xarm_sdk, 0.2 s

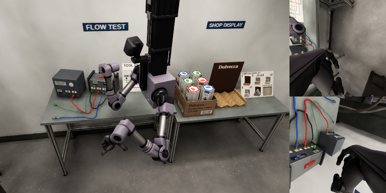R 303 -396 373, -33 -88 -35, 94 -26 -24, 13, tips 16 27 109, 23 66 110, 5 43 74, -11 40 66, -27 38 60. L 514 358 220, 74 7 -67, 38 78 49, 13, tips 15 -27 108, 23 -66 110, 5 -43 74, -11 -40 66, -27 -38 59. Base. Camera 606 1135 1191, -34 -74 -59, -92 39 3
right.set_servo_cartesian([302.6, -396.4, 372.6, -145.4, 65.1, 106.7])
right.set_gripper_position(116)
right.move_thumb(15.7, 26.5, 108.6)
right.move_index(22.6, 65.9, 109.6)
right.move_middle(5.0, 43.4, 74.1)
right.move_ring(-11.3, 39.9, 66.0)
right.move_little(-27.1, 38.0, 59.8)
left.set_servo_cartesian([514.5, 358.1, 220.2, 143.6, 33.6, 132.0])
left.set_gripper_position(112)
left.move_thumb(14.9, -27.0, 107.9)
left.move_index(22.6, -66.2, 109.8)
left.move_middle(5.0, -43.1, 73.6)
left.move_ring(-11.3, -40.0, 66.2)
left.move_little(-27.0, -37.6, 59.4)
base.move(0.0, 0.0, 0.0)

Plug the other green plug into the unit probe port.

right.set_servo_cartesian([302.1, -396.4, 372.5, -145.6, 65.0, 106.7])
right.set_gripper_position(114)
right.move_thumb(15.7, 27.0, 108.9)
right.move_index(22.7, 65.9, 109.6)
right.move_ring(-11.3, 39.9, 65.9)
right.move_little(-27.4, 37.9, 59.9)
left.set_servo_cartesian([513.9, 358.4, 219.9, 143.6, 33.4, 132.1])
left.move_thumb(14.8, -26.9, 107.9)
left.move_index(23.1, -66.8, 110.0)
left.move_middle(5.0, -43.1, 73.7)
left.move_ring(-11.5, -39.7, 65.7)
left.move_little(-27.3, -37.6, 59.5)
base.move(1.0, -1.7, 5.8)
